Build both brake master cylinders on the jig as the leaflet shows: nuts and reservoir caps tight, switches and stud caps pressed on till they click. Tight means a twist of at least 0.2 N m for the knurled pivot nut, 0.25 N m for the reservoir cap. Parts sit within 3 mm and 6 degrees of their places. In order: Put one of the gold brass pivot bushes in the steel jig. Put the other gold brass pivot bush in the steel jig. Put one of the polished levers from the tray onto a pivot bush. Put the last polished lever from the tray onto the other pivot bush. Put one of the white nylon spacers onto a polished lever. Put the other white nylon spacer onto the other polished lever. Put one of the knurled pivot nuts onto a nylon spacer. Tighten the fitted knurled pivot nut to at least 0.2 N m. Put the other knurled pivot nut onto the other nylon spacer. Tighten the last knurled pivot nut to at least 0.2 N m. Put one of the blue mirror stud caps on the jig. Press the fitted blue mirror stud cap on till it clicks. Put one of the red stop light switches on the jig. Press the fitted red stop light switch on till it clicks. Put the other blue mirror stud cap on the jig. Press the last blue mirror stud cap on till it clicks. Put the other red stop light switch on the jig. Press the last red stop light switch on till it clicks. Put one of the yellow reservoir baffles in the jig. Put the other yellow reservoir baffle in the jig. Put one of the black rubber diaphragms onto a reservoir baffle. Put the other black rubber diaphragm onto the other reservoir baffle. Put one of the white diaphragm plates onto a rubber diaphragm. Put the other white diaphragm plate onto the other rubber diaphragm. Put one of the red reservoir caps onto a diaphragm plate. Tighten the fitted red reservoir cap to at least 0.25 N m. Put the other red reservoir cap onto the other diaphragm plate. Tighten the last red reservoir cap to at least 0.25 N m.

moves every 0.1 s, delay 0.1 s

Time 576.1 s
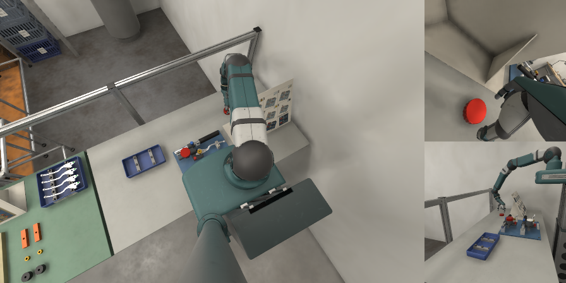C568 R523734406489599508518510402048t515504624i515590626m506543574e522616366 E475568

hold
R506510503500502500500
R512520505500503500500
R510523503500503500500
R504520501
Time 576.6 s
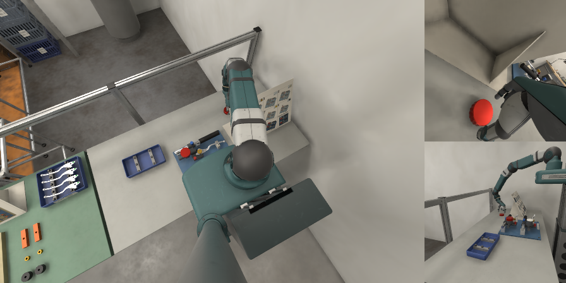C568 R526742407490599509515510402048t515504624i515590626m506543574e524624365 E475568

R500516500
R499512499
R499507500
R499504501
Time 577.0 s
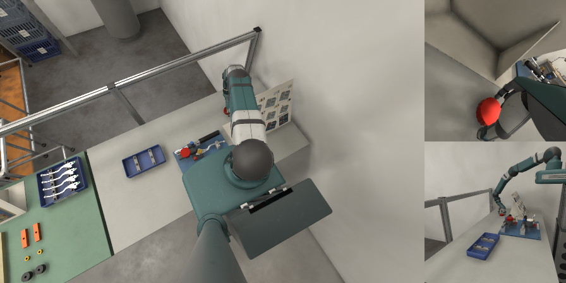C568 R526746407490599509515510402048t515504624i515590626m506543574e525631364 E475568

hold
hold
R500502500i500499500
Rt500504500i500495500
hold
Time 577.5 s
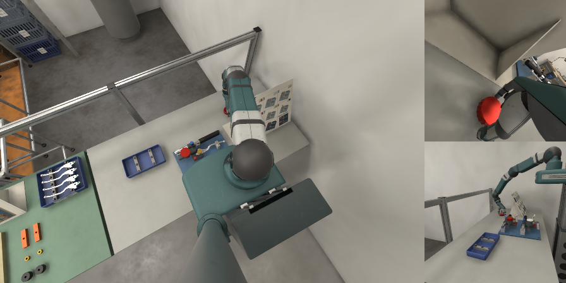C568 R526746407490599508515510402047t515505624i515590625m506543574e524632364 E475568

Rt500504500i500495500
R501501501501500500500t500504500i500494500
Rt500504500
Ri500494500
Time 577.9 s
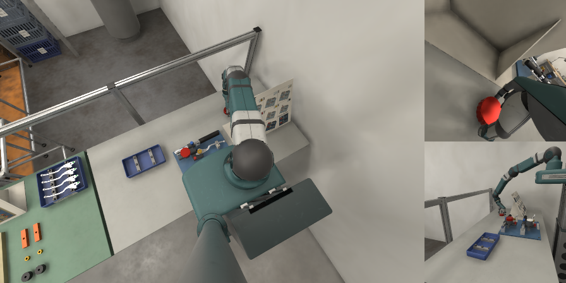C568 R526746407490599509515510402040t515510624i515586625m506543574e524631364 E475568

Rt500503500i500494500
Rt500503500i500494500
Rt500503500i501494500
R500501500t500503500i501495500
